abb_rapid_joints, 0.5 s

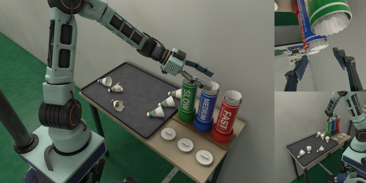R joints -22 26 -42 120 -87 38 136, 493 -340 294, 23 -88 -41, 97 26 0, 80. Torso joints 280. Camera -214 -517 845, 60 46 -66, 56 -82 -6
MoveAbsJ [-21.9,26.3,-41.5,119.8,-86.7,38.4,136.2], vmax, fine, tool0;
g_MoveTo 79.7;
Set_torso [279.6];

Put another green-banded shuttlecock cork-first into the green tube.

MoveAbsJ [-22.6,13.4,-34.6,117.7,-62.0,42.8,105.1], vmax, fine, tool0;
